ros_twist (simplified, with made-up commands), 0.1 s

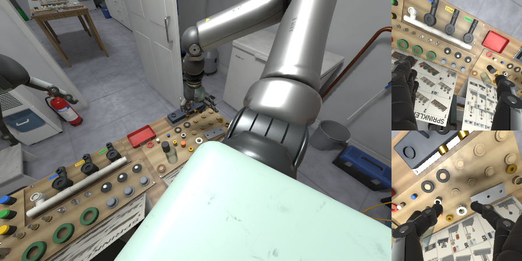R 367 -478 141, 0 0 -100, -75 -66 0, 46, tips 0 -33 145, 23 103 129, 0 31 146, -23 103 129. L 556 -67 363, 0 0 -100, 0 -100 0, 126, tips 0 76 145, 23 -74 147, 0 -74 147, -23 -74 147. Camera 95 -67 622, 33 -52 -79, -84 -54 0

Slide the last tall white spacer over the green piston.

right_twist: {linear: {x: -0.101, y: 0.085, z: -0.080}, angular: {x: -0.02, y: -0.01, z: 0.65}}
right_gripper: {position: 0.046}
right_thumb: {thumb_x: 0.000, thumb_y: 0.000, thumb_z: 0.000}
right_index: {index_x: 0.000, index_y: 0.000, index_z: 0.000}
right_middle: {middle_x: 0.000, middle_y: 0.000, middle_z: 0.000}
right_ring: {ring_x: 0.000, ring_y: 0.000, ring_z: 0.000}
left_twist: {linear: {x: 0.000, y: 0.000, z: 0.000}, angular: {x: 0.00, y: 0.00, z: 0.00}}
left_gripper: {position: 0.126}
left_thumb: {thumb_x: 0.000, thumb_y: 0.000, thumb_z: 0.000}
left_index: {index_x: 0.000, index_y: 0.000, index_z: 0.000}
left_middle: {middle_x: 0.000, middle_y: 0.000, middle_z: 0.000}
left_ring: {ring_x: 0.000, ring_y: 0.000, ring_z: 0.000}
